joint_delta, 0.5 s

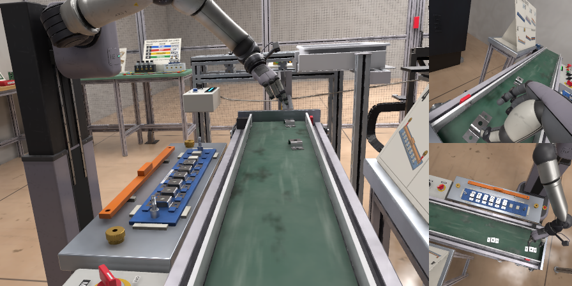R joints 110 4 41 75 79 69 -19, 633 -59 973, 45 10 -88, 22 -97 0, 28, tips 13 12 104, 13 67 105, 6 37 62, -9 34 55. Torso joints 830. Base. Camera 619 -1103 1138, -17 95 -26, 99 16 -5

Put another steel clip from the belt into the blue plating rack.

R446463499404520520500499t500500500i500501500m500500499r500500500 B500500500
